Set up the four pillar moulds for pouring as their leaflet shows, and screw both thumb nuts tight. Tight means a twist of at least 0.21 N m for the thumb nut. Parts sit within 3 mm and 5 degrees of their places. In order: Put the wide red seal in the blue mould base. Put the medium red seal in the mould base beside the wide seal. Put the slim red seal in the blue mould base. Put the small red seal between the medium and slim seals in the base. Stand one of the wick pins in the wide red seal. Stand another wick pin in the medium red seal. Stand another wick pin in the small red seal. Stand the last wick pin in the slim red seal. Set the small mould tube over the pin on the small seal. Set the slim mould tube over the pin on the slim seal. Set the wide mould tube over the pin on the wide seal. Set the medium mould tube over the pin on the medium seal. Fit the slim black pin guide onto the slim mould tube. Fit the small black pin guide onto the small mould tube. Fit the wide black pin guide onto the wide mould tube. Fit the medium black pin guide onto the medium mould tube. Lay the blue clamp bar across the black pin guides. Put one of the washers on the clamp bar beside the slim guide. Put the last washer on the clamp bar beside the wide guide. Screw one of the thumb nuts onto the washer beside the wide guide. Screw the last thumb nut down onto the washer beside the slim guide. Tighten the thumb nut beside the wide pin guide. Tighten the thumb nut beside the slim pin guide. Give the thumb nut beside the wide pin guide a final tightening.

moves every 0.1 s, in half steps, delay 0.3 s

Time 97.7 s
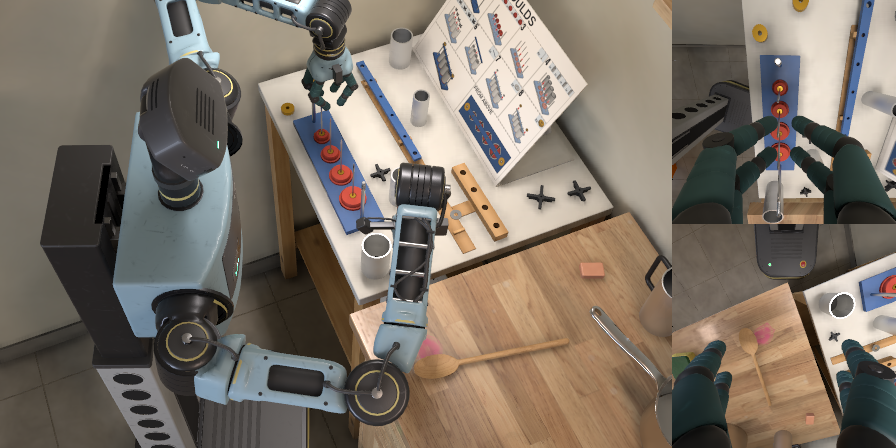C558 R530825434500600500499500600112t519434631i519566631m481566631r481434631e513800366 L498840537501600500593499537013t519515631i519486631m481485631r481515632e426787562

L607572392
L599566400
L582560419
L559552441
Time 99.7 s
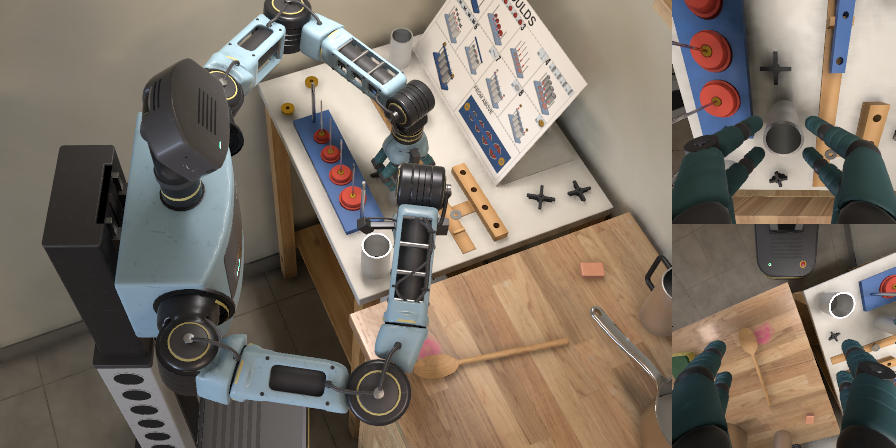C558 R530825434500600500499500600112t519434631i519566631m481566631r481434631e513800366 L533866507500600500593500537041t519529631i519471631m481471631r481528631e475810557

hold
hold
hold
Lt500495500i500505500m500505500r500495500
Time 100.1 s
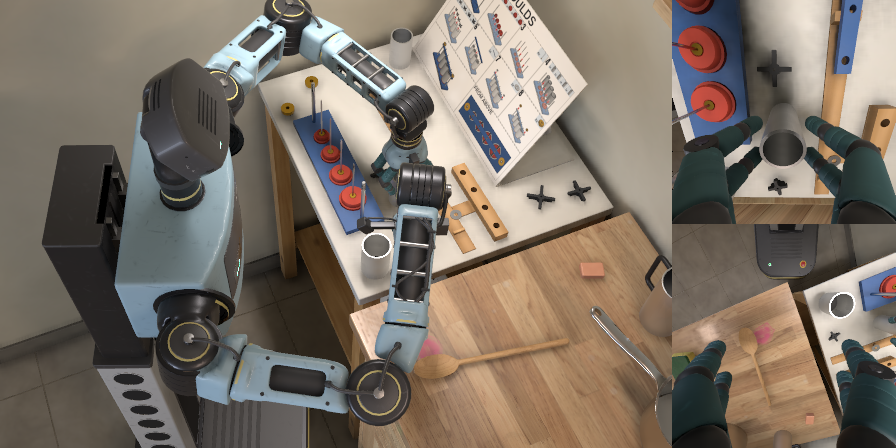C558 R530825434500600500499500600112t519434631i519566631m481566631r481434631e513800366 L533869507500600500593500537041t519529631i519471631m481471631r481528631e475811557

hold
Lt500495500r500495500
Lt500495500i500505500m500505500r500495500
Li500505500m500505500r500496500
Lt500497499i500505499m500504499r500495499
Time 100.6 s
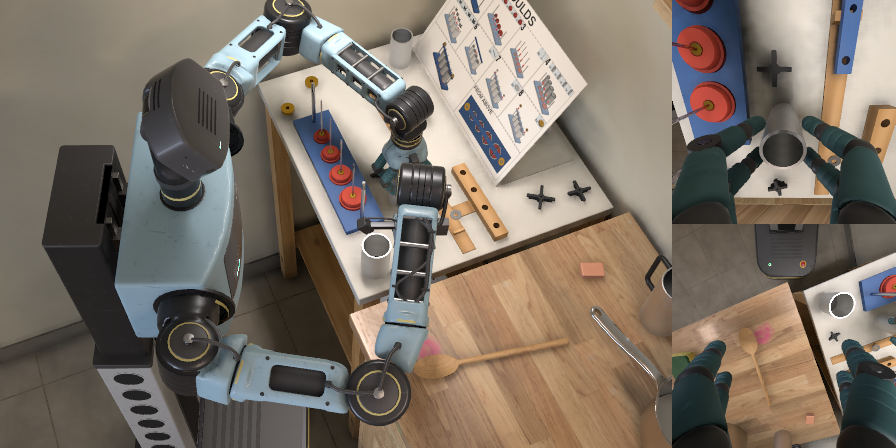C558 R530825434500600500499500600112t519434631i519566631m481566631r481434631e513800366 L533870507500600500593500537034t519525631i519475631m481475631r481525631e475811557

Lt500494498i500510497m500510497r500490497
Lt500493498m500510497r500489497
L496494499t500493498i500510497m500510497
L491478502r500490497
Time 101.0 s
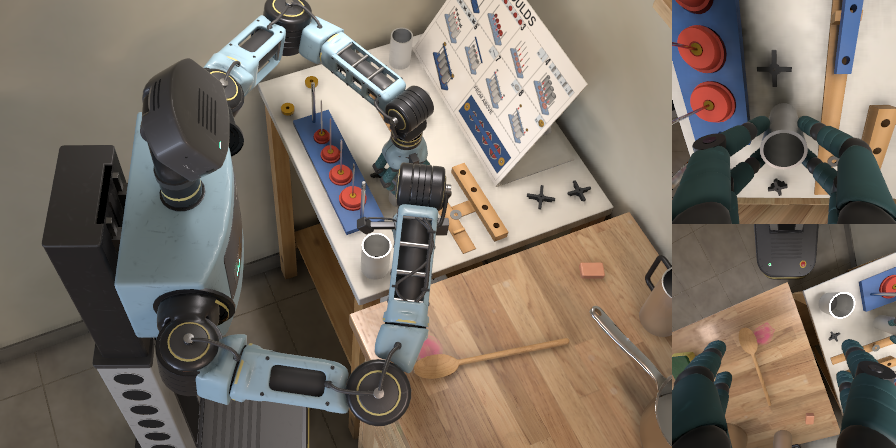C558 R530825434500600500499500600112t519434631i519566631m481566631r481434631e513800366 L533870507500600500593500537026t519521631i519479631m481478631r481521631e475811557

L481458510t500495499i500508498m500508498r500492498
L458434526t500496499i500507498m500507498
L434414541r500493498
L412398557t499497499i500506499m500506499r500494498
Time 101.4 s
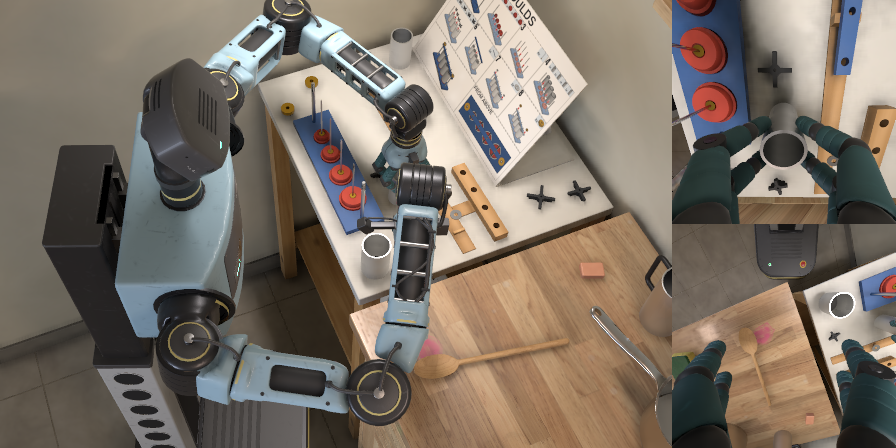C558 R530825434500600500499500600112t519434631i519566631m481566631r481434631e513800366 L533868508500600500593500537023t519519630i519480630m481480630r481519631e474811557

L398388567i500505499m500505499r500495498
L391382571t499498499m500504499
L389380571i500504499r500496499
L394384568
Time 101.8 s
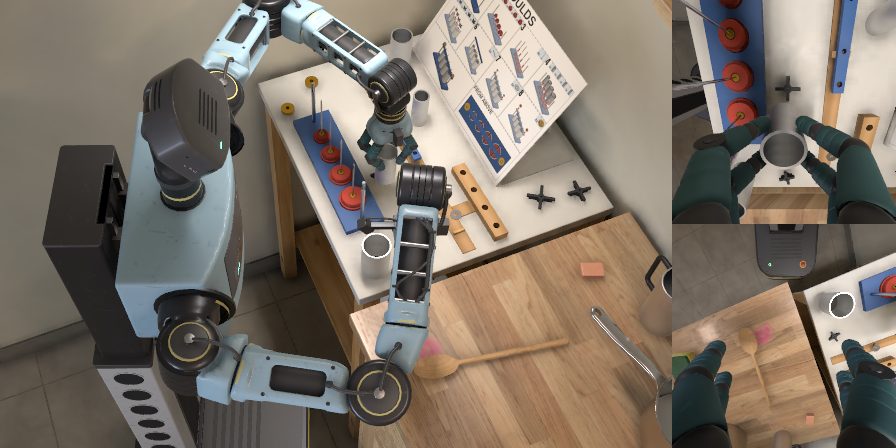C558 R530825434500600500499500600112t519434631i519566631m481566631r481434631e513800366 L523855514501600500593499537023t519519631i519480631m481480631r481519631e465804562

L401392563t500497499i500506498m500506498r500495498
L418414552t500496499i500507498m500507498r500493498
L434440541t500495499i500508498m500508498r500492498
L458474526e453494490
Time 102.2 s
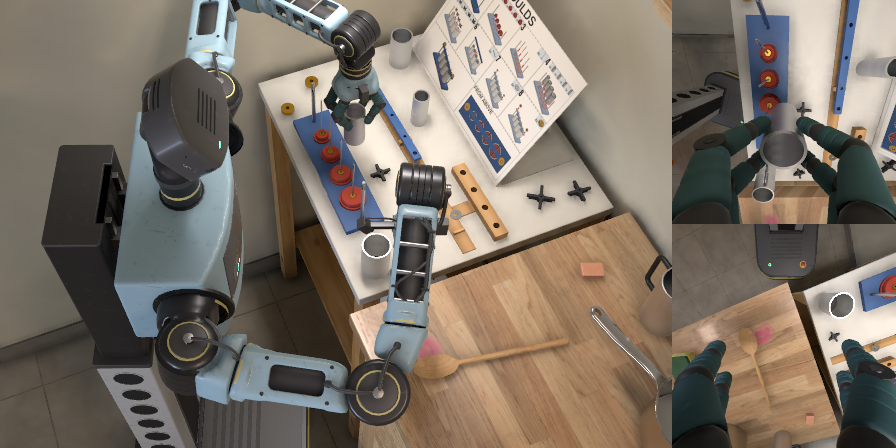C558 R530825434500600500499500600112t519434631i519566631m481566631r481434631e513800366 L507837526502600500593498537024t519520630i519479631m481480631r481520631e444793565

L477504514
L491536504i500507498m500507498r500493498
L498562502t500497499i500506498m500506498r500494498
L498584498i500505499m500505499r500495499
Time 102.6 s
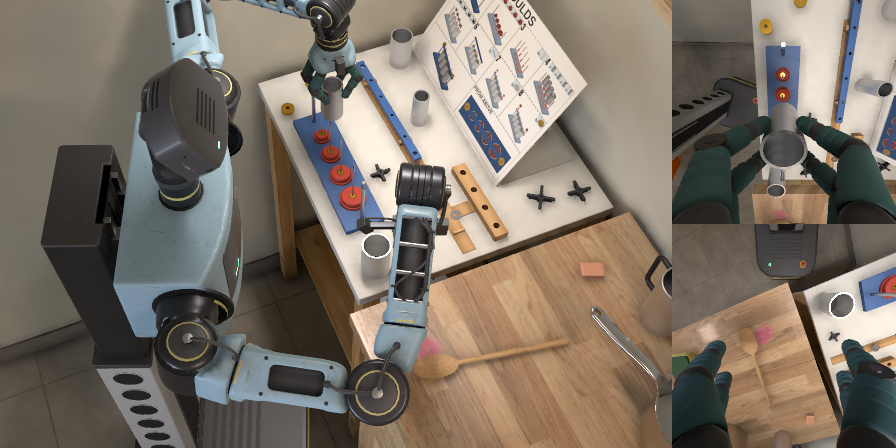C558 R530825434500600500499500600112t519434631i519566631m481566631r481434631e513800366 L497829532501600500593499537023t519519630i519480631m481480631r481519631e429788563

L496600497t500498500i500504499m500504499r500496499
L496608497
L496608499m500504499
L494594499t499498499i500503499m500503499r500497499
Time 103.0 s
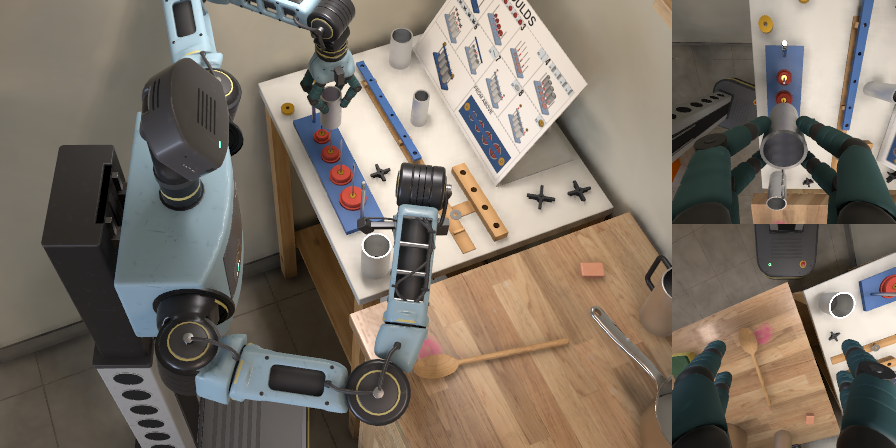C558 R530825434500600500499500600112t519434631i519566631m481566631r481434631e513800366 L497839533500600500593500537023t519519630i519480631m481480631r481520631e427788563

L496574499t499499499i500502499m500502499
L496548497m500501500r500498500
L496524497t500499500m500502499r500498499
Lt500496499i500506498m500506498r500494498
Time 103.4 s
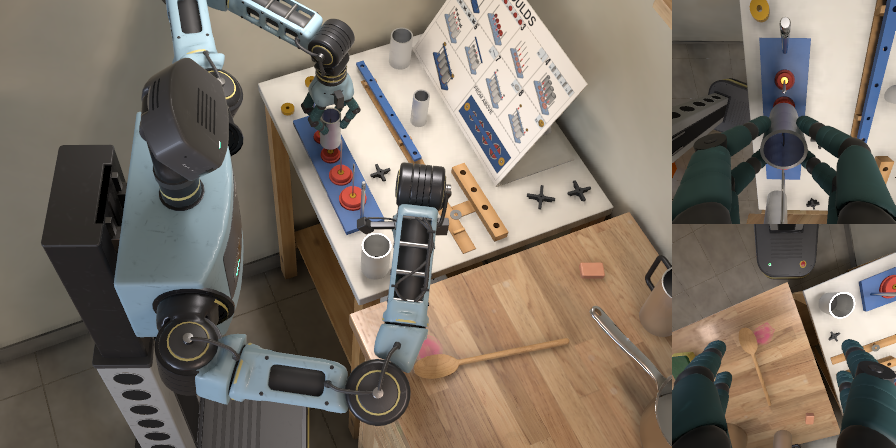C558 R530825434500600500499500600112t519434631i519566631m481566631r481434631e513800366 L497855533500600500593500537024t519520631i519479631m481480631r481520631e428787563

Lt500495499i500508498m500508498r500492498
Lr500492498
Li500507498m500507498r500493498
Lt500497499i500506498m500505498r500494498
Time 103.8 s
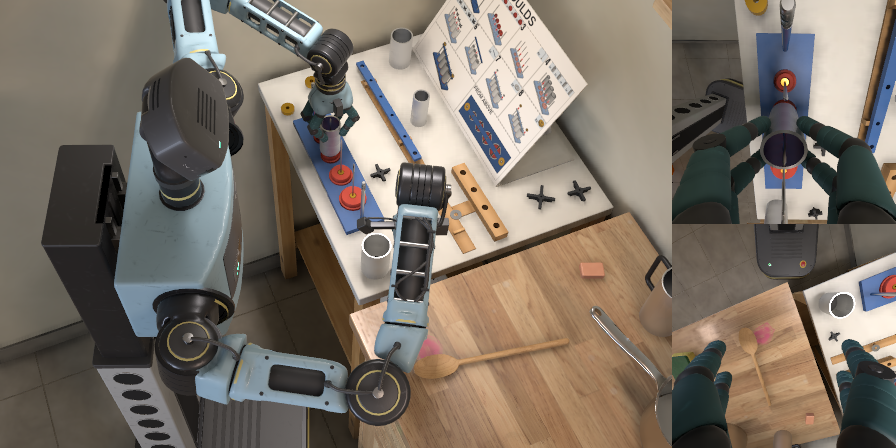C558 R530825434500600500499500600112t519434631i519566631m481566631r481434631e513800366 L497860533500600500593500537024t519520631i519479630m481480630r481520631e429787563

L500506498i500505499m500505499r500495499
L500514498t500498500i500504499m500504499r500496499
L500518498
L498520498m500504499
L498520498i500503499m500503499r500496499
L496518497t499499499m500502499r500497499
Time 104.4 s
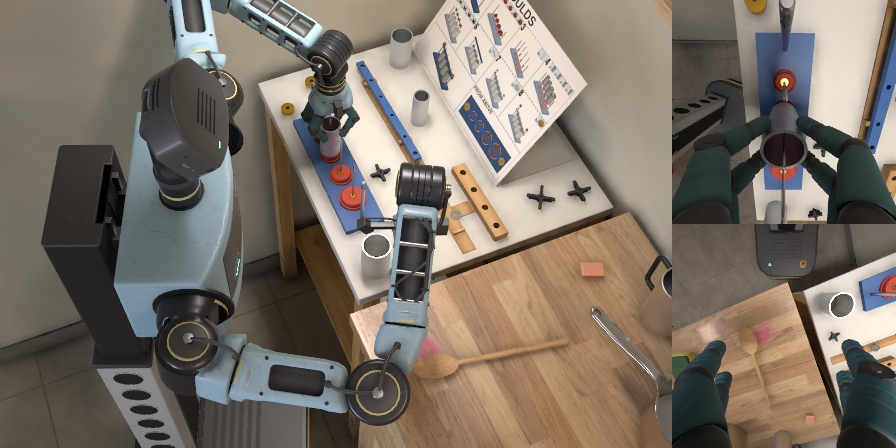C558 R530825434500600500499500600112t519434631i519566631m481566631r481434631e513800366 L497861533500600500593500537024t519519631i519480631m481480631r481520631e429787563

L498512498i500502500m500501500r500498500
L498506498i500501500r500499500
Lt500498500i500503499m500503499r500497499
Lt500497499i500507498m500507498r500494498
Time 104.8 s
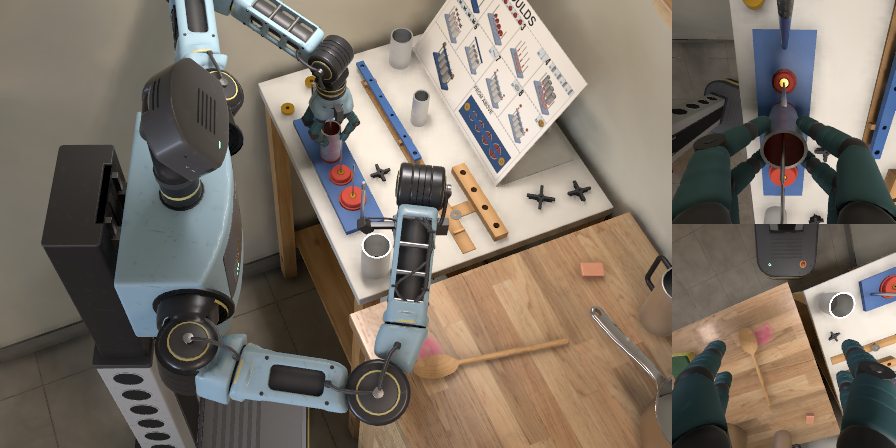C558 R530825434500600500499500600112t519434631i519566631m481566631r481434631e513800366 L497864533500600500593500537024t519520631i519479631m481479631r481520631e430787563

Lt500496499r500493498
Lr500494498
Lt500498500i500505499m500505499r500496499
Lt500499500i500502500m500502500r500499500
Lt500501500i500499500m500499500r500501500
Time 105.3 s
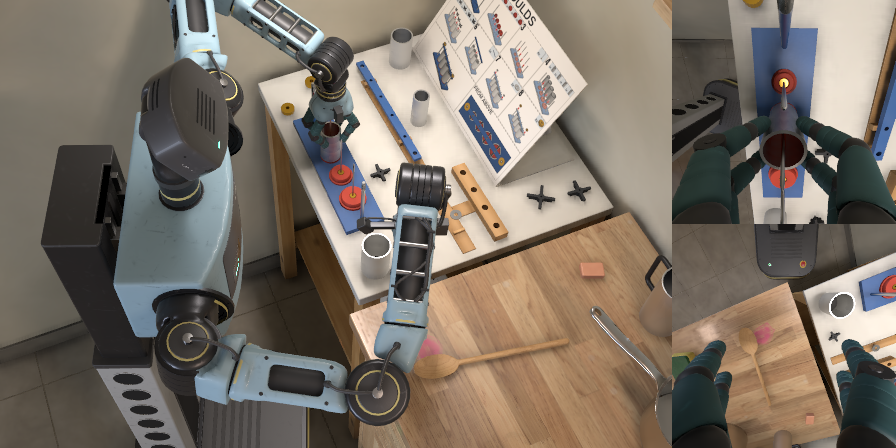C558 R530825434500600500499500600112t519434631i519566631m481566631r481434631e513800366 L497865533500600500593500537024t519519631i519479631m481479631r481520631e431787563

Lt500503500i500497500m500497500r500503500
Lt500506500i500495500m500495500r500505500
Lt500509500i500492500m500491500r500510500
Li500492500r500508500
Lt500504500i500496500m500496500r500505500
L496494497i500499500
L496474497e492502498
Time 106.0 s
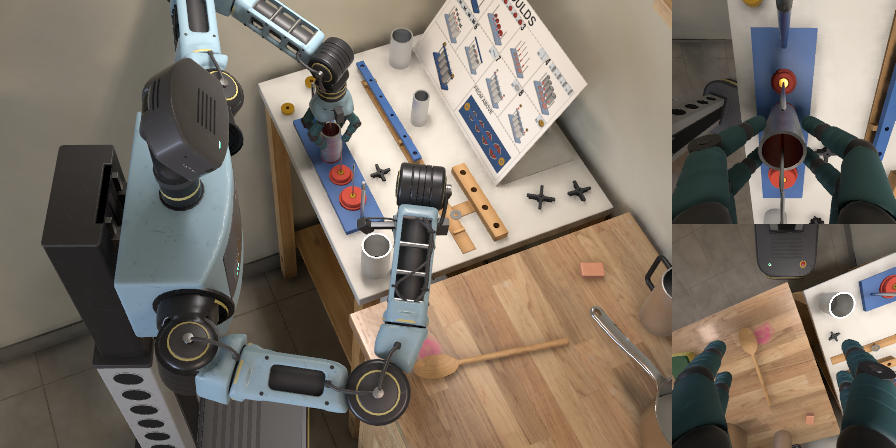C558 R530825434500600500499500600112t519434631i519566631m481566631r481434631e513800366 L497865533500600500593500537037t519527631i519473631m481473631r481526631e431787563

L496446497e484502497
L500404498e480502496
L510378502e492504498
L544388524e527514508
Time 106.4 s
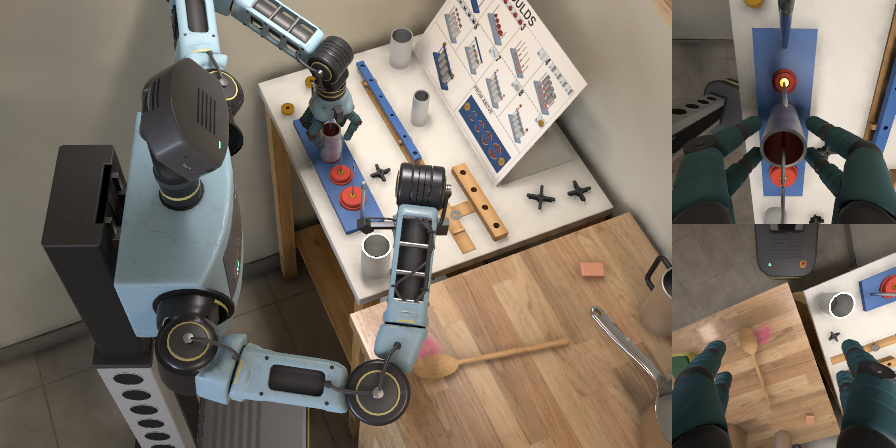C558 R530825434500600500499500600112t519434631i519566631m481566631r481434631e513800366 L497863533500600500593500537042t519529631i519471631m481471631r481529631e430787563

L586422547e572526515
L623474567e607540518
L645518577
L655546581
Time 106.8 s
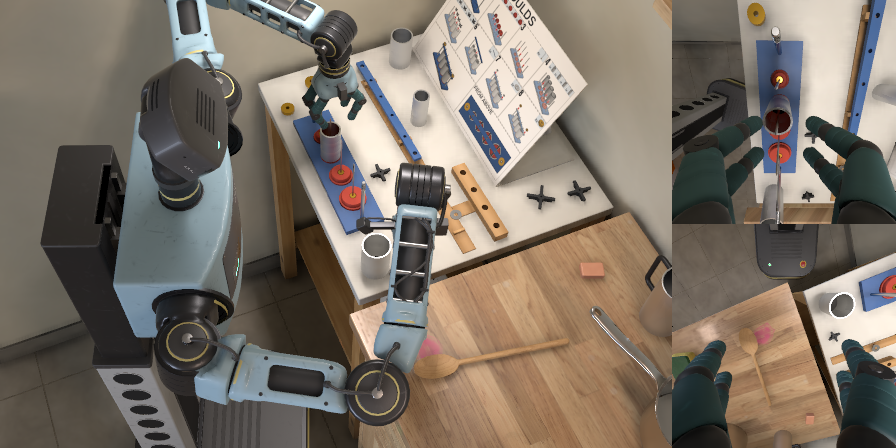C558 R530825434500600500499500600112t519434631i519566631m481566631r481434631e513800366 L500847534501600500593499537042t519529631i519471631m481471631r481529631e428788563

L655558581
L647558578
L632556571
L603550554
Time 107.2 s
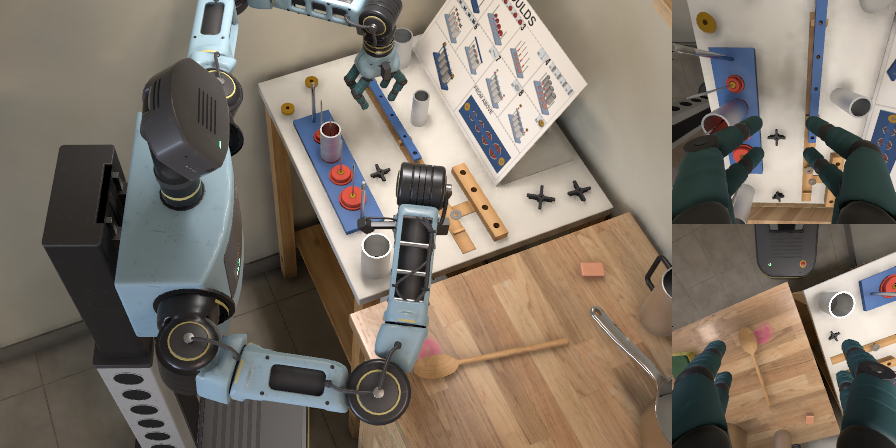C558 R530825434500600500499500600112t519434631i519566631m481566631r481434631e513800366 L523849547499600499593501537042t519529631i519471631m481471631r481529631e446794565

L570544537
L539530520
hold
hold
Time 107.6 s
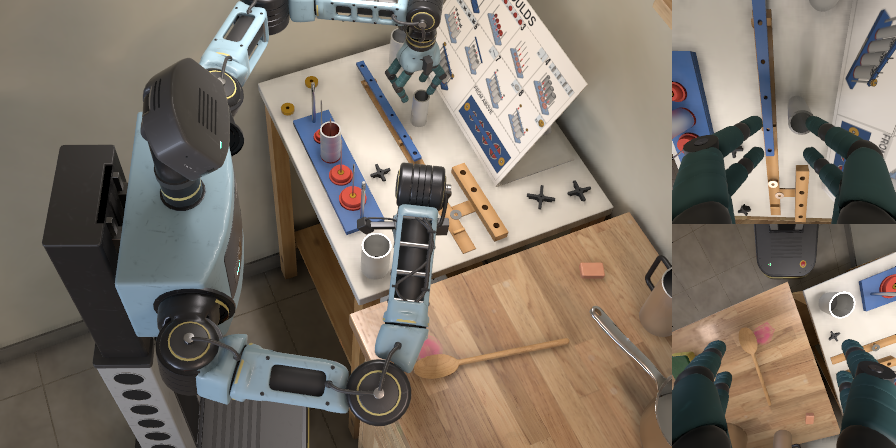C558 R530825434500600500499500600112t519434631i519566631m481566631r481434631e513800366 L542857557499600499593502537042t519529631i519471631m481471631r481529631e465803562

hold
hold
hold
L499514496t500496500i500505500m500504500r500496500
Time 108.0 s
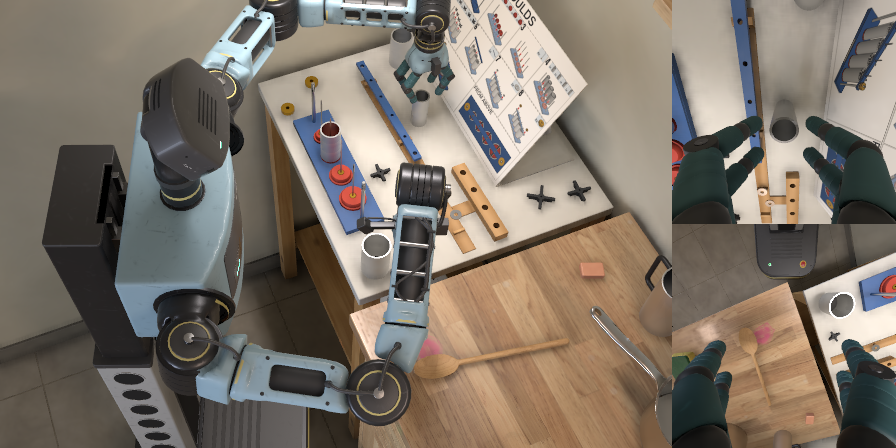C558 R530825434500600500499500600112t519434631i519566631m481566631r481434631e513800366 L546860559500600500593500537042t519529631i519471631m481471631r481529631e469805560

L499526496
L497536495t500499500i500501500m500501500r500499500
L496538497t500495499i500508498m500508498r500491498
L496536497t499500500i500501500m500501500r500499500
L498532498t500495499i500508498m500508498r500492498
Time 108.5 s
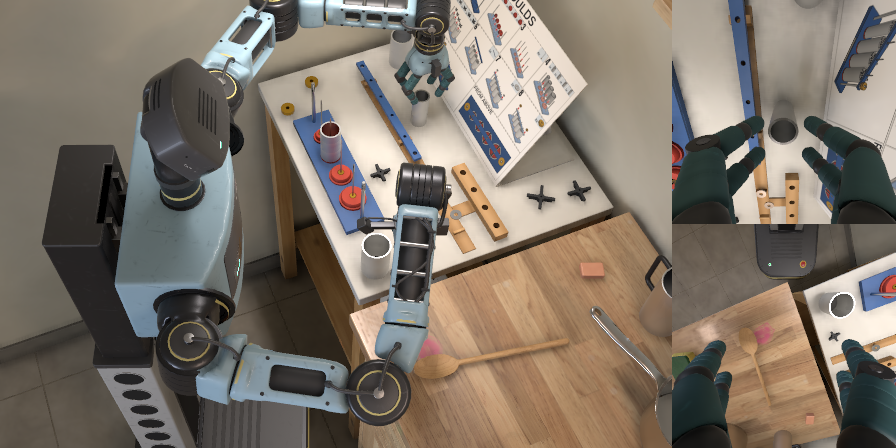C558 R530825434500600500499500600112t519434631i519566631m481566631r481434631e513800366 L546862559500600500593500537036t519526631i519474631m481473631r481527631e469805560

L498522498t500501501i500498501m500498501r500501501
Lm500499501r500502501
hold
hold
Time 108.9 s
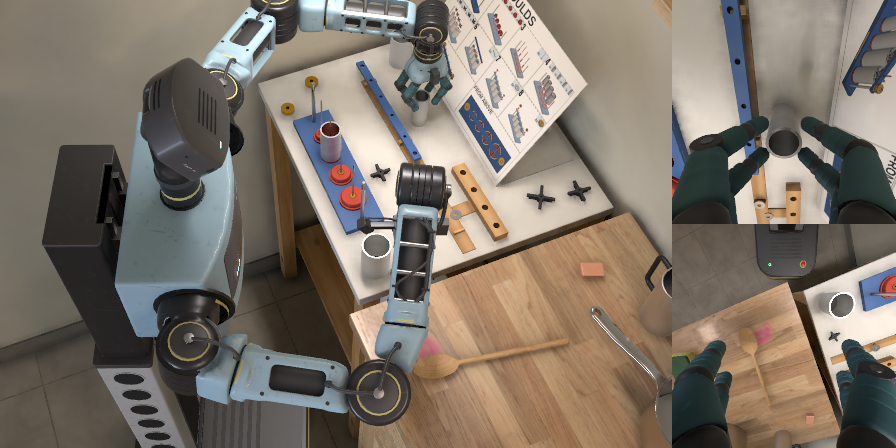C558 R530825434500600500499500600112t519434631i519566631m481566631r481434631e513800366 L546868559500600500593500537030t518524630i519478630m481477630r481523630e469807560

Lr500501500
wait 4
L496496497
hold
hold
hold
Lt500495500i500505500m500505500r500495500
hold
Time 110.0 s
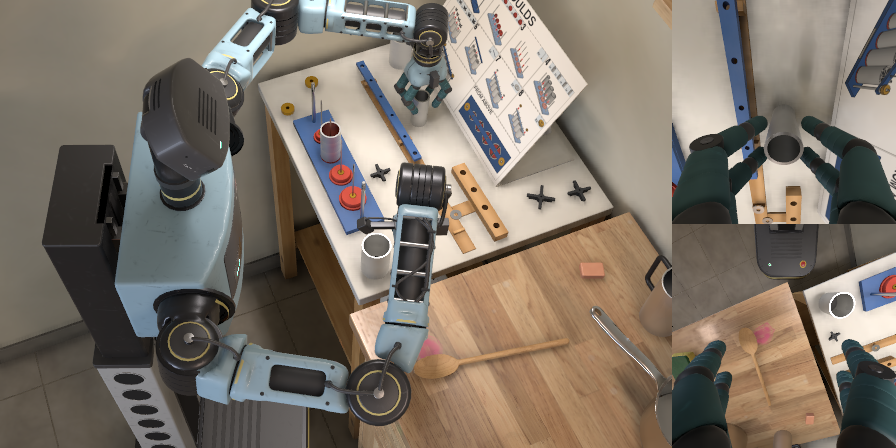C558 R530825434500600500499500600112t519434631i519566631m481566631r481434631e513800366 L546869559500600500593500537033t519525631i519476631m481476631r481524631e469807560

Lt500495500m500505500r500495500
Lt500495500i500505500m500505500r500495500
Lt500495500i500505500m500505500r500495500
Lt500497499i500505499m500505499r500495499
Lt500493498i500510497m500510497r500489497
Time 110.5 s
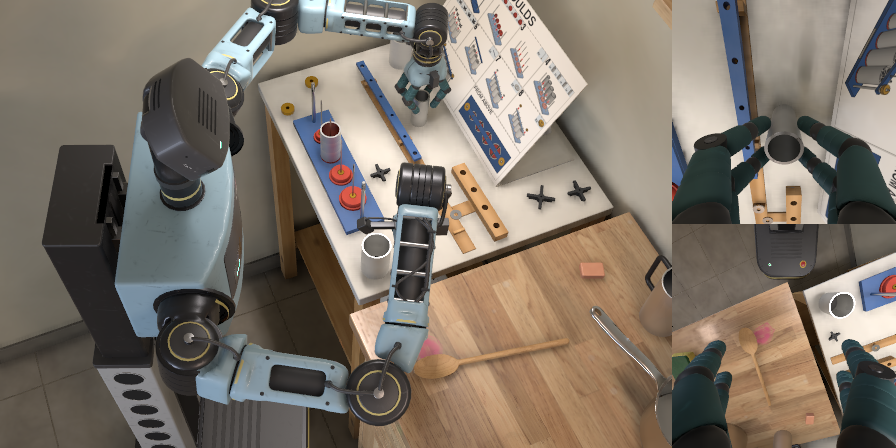C558 R530825434500600500499500600112t519434631i519566631m481566631r481434631e513800366 L546869559500600500593500537024t519520631i519480631m481480631r481520631e469807560

Lt500493497i500510496m500510496r500489496
L498494498t500494498i500508497m500508497r500491497
L496474497t500496499m500506498r500493498
L489448496t500497499i500506498r500494498
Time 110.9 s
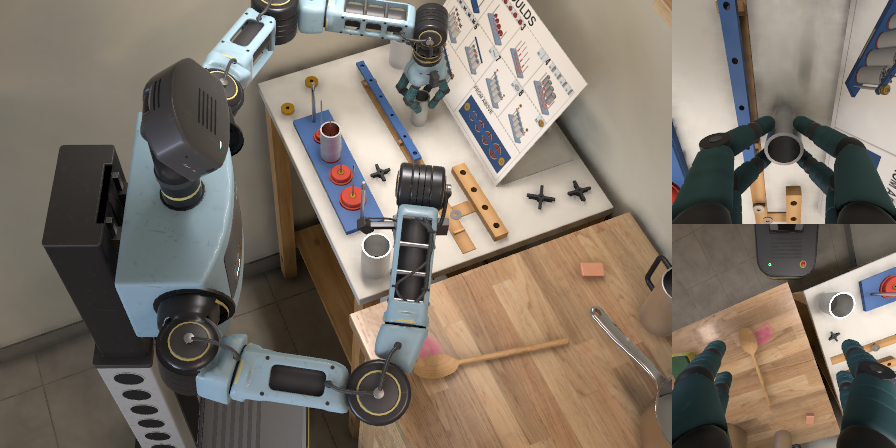C558 R530825434500600500499500600112t519434631i519566631m481566631r481434631e513800366 L546869559500600500593500537016t519516631i519484631m481484631r481516631e469807560

L456424487m500505498
L417408476i500505499m500504499r500495498
L378400466i500505498m500505498r500494498
L355394461i500506498m500506498r500493497
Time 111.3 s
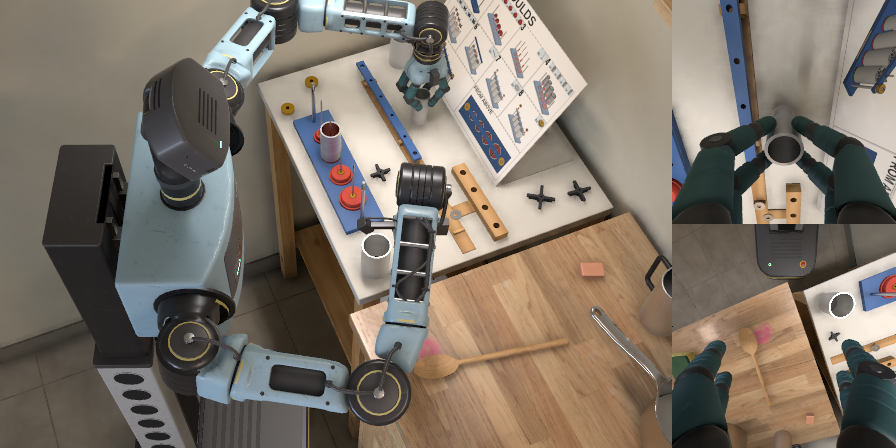C558 R530825434500600500499500600112t519434631i519566631m481566631r481434631e513800366 L546867559500600500593500537014t519515631i519485630m481485630r481515631e469806560

L344394457i500508497m500507497
L342394457e363440502
L344396455t499496499m500507498e363450490
L350400456r500492497e372462479
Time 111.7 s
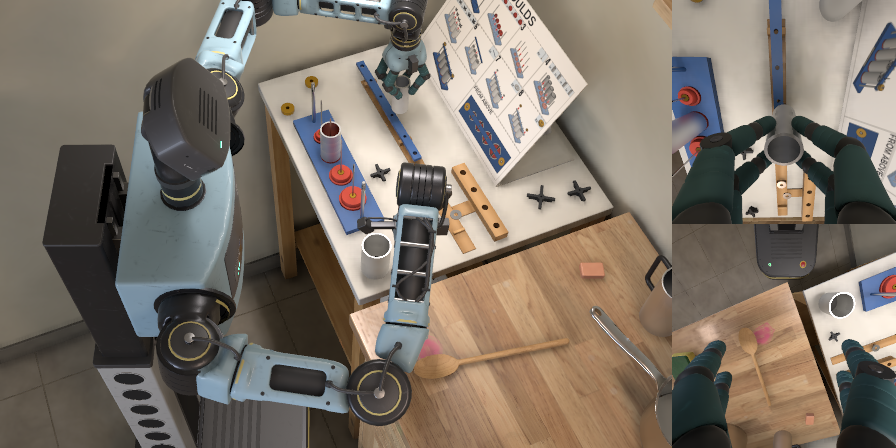C558 R530825434499600500499500600112t519434631i519566631m481566631r481434631e513800366 L531852555502600501593498537014t519515630i519485630m481485630r481515631e454798565

L365414461t499495498i500508497m500507498e387474474
L386430468
L421462477t500496498i500507497
L452494486t500496499
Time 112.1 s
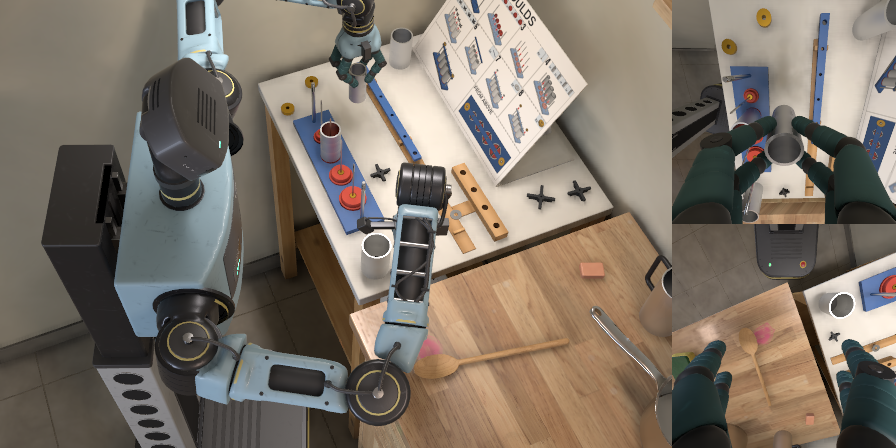C558 R530825434499600500499500600112t519434631i519566631m481566631r481434631e513800366 L508836549502600501593497537014t519515631i519485630m481486630r481515630e432789564

L477528493
L491554496t500495499i500509497m500509497r500491497
L495580497
L496600497500502500500m500508497
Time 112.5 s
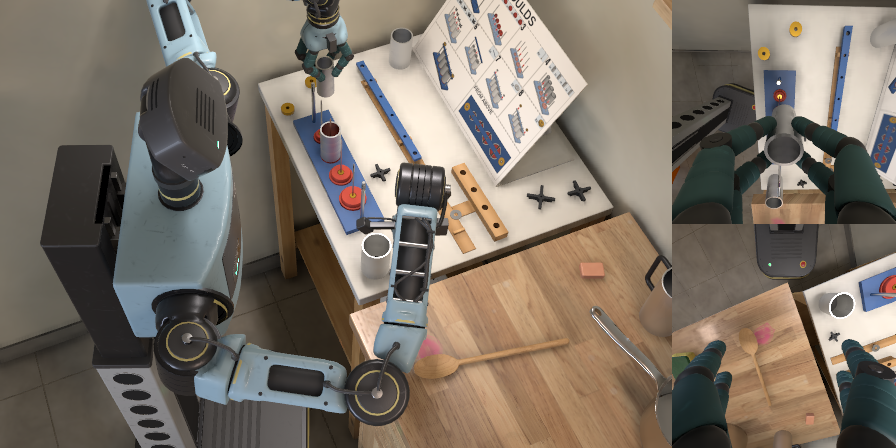C558 R530825434500600500499500600112t519434631i519566631m481566631r481434631e513800366 L493828545502600501593498537014t519515630i519485630m481486630r481515630e419787560

L496614497t499496498i500508497m500507497r500492497e500498500
L496618497i500507498m500506498r500493498e507500504
L496604497t499497499i500506498m500505498r500494498e513500505
L495584497e513502505
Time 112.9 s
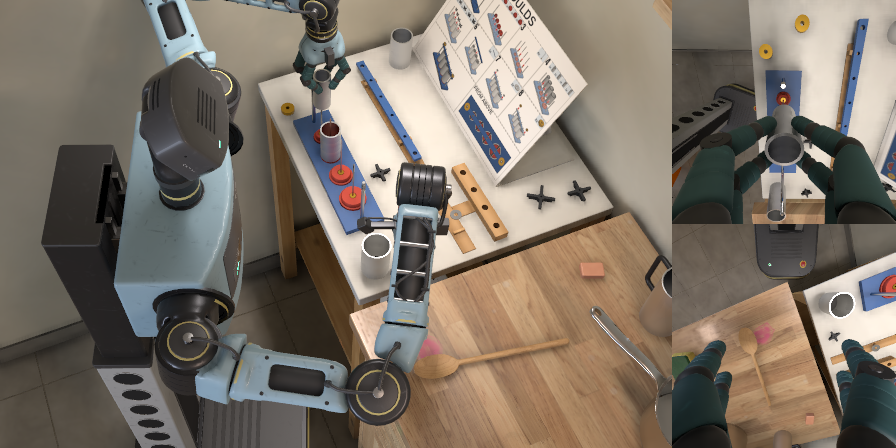C558 R530825434500600500499500600112t519434631i519566631m481566631r481434631e513800366 L493839545500600500593500537013t519515631i519485630m481486630r481515630e418786559

L496552497t500496499i500508497m500507497r500492497
Lt500495498
L496508497
Li500507498m500506498
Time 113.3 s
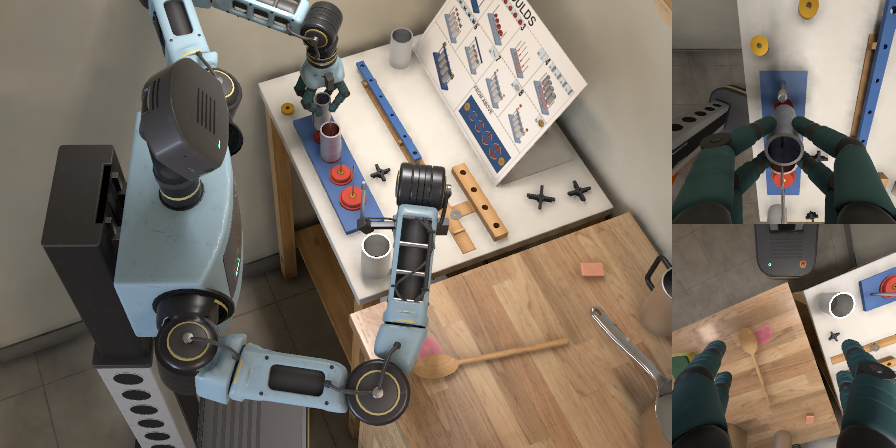C558 R530825434500600500499500600112t519434631i519566631m481566631r481434631e513800366 L493856545500600500593500536014t519515630i519485630m481486630r481515631e419786560

hold
Li500508498m500507498r500491497
L498500498i500509497m500508497
L498506500
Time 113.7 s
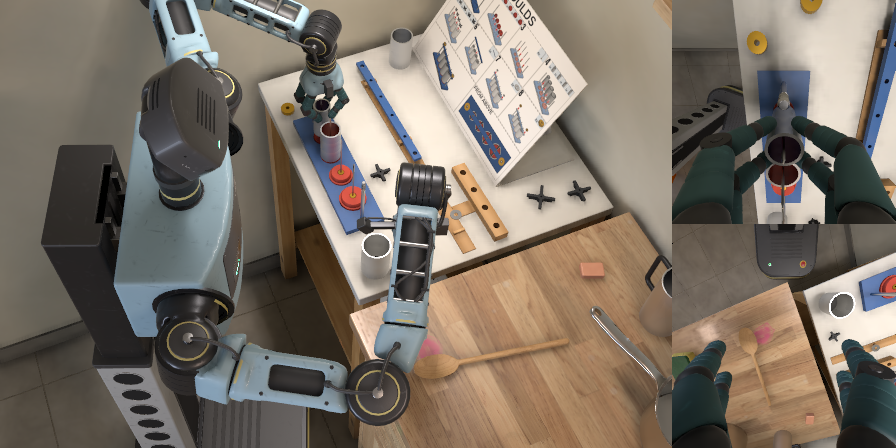C558 R530825434500600500499500600112t519434631i519566631m481566631r481434631e513800366 L492859545500600500593500536013t519515630i519485630m481486630r481515630e420786560

L498514500r500492497
L498518502i500508497m500507497
L498520500
L496520499
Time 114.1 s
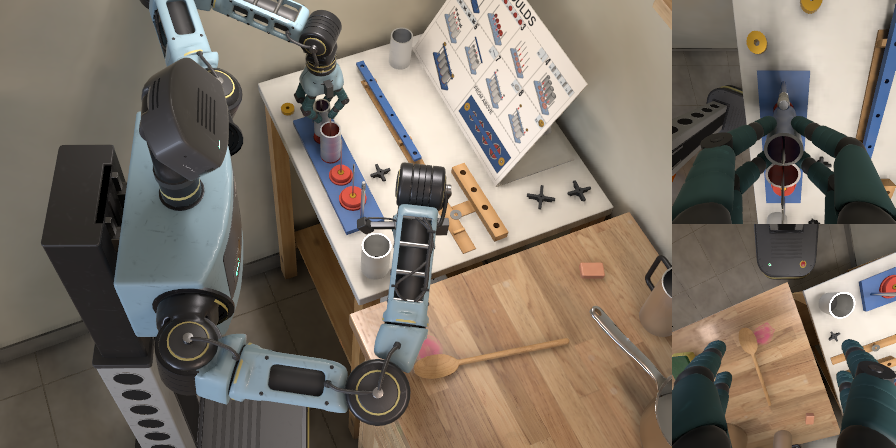C558 R530825434500600500499500600112t519434631i519566631m481566631r481434631e513800366 L492860545500600500593499536013t519514630i519485631m481486630r481514630e420786560

L496518497
L496514497
hold
hold
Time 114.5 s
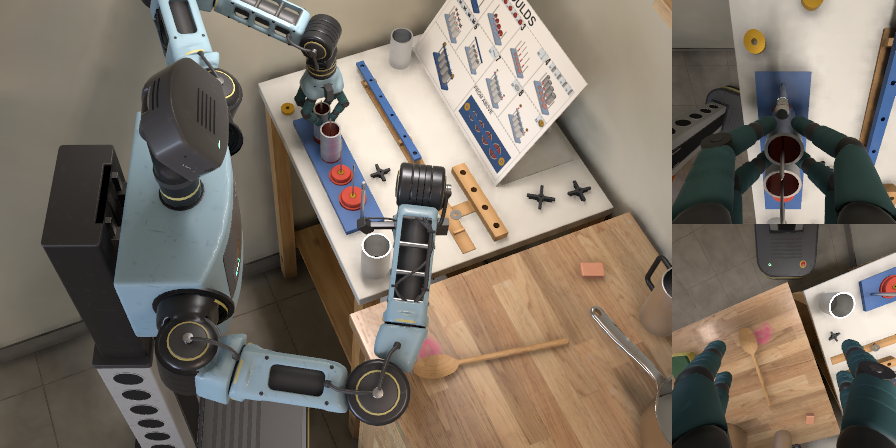C558 R530825434500600500499500600112t519434631i519566631m481566631r481434631e513800366 L492863545500600500593500536013t519514630i519485631m481486630r481514630e421786560

hold
Lt500497499i500507497m500506498r500494497
Lt500499499i500502499m500502499r500498499
Lt500501500i500499500m500499500r500501500
Lt500503500i500497500m500496500r500503500
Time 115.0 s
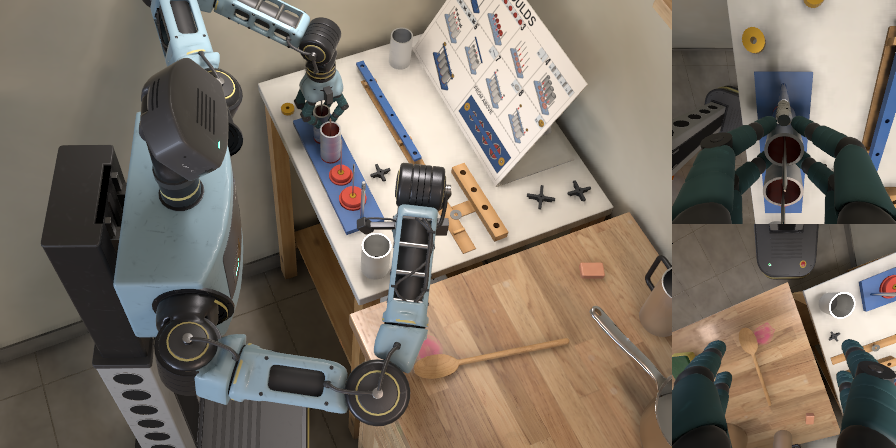C558 R530825434500600500499500600112t519434631i519566631m481566631r481434631e513800366 L492865545501600500593499536013t519515630i519485630m481486630r481515630e421786560

Lt500505500i500495500m500495500r500505500
Lt500509501i500491501m500491501r500509501
Lr500508501
Lr500505501
L498494498t499501500i500498500r500502500
L498472498
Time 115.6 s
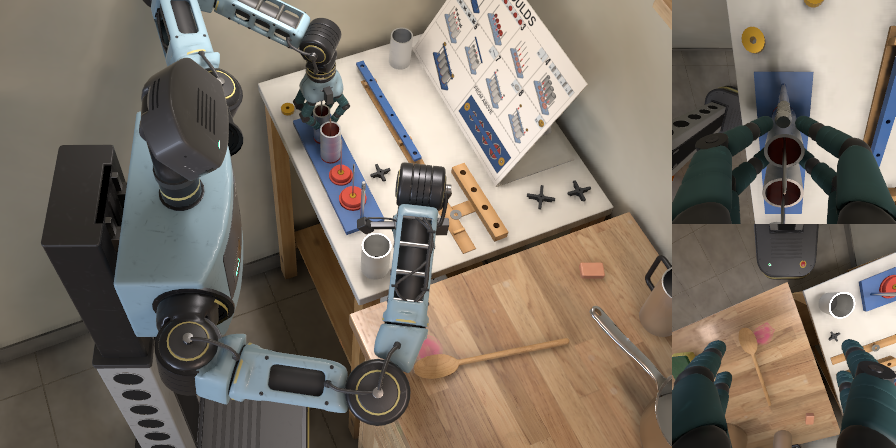C558 R530825434500600500499500600112t519434631i519566631m481566631r481434631e513800366 L492865545500600500593500536023t519520630i519480630m481481630r481519630e421786560

L499444496
L503404486
L509382467
L525398421e543520517
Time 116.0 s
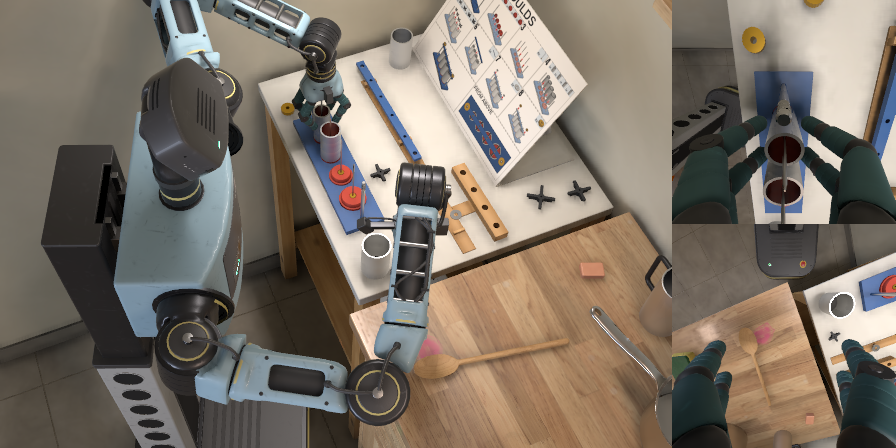C558 R530825434500600500499500600112t519434631i519566631m481566631r481434631e513800366 L492864545500600500593500536033t519524631i519475631m481476631r481524631e421786560

L538432375e595534532
L550468341e645548539
L555488324
L555498315
